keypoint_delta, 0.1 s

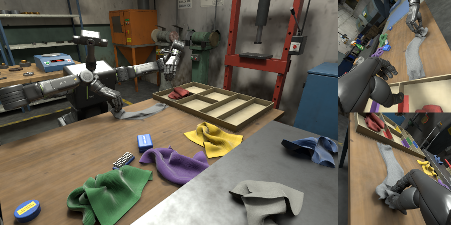R -292 429 993, 14 99 1, 99 -14 7, 1, tips 15 39 125, 22 54 127, 5 55 127, -13 47 122, -27 49 110. L 0 318 1188, 1 98 -19, 41 17 90, 46, tips 14 -16 124, 21 -77 125, 4 -77 125, -12 -78 122, -28 -80 109. Base. Camera 1272, -1 42 91, 100 2 0

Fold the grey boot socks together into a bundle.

R518493499493499499485502499t504533484i497479491m500488494r500500500l500501500 L501501500501501503497499495t500499500i500500500m500501500r500501500l500501500 B500500500
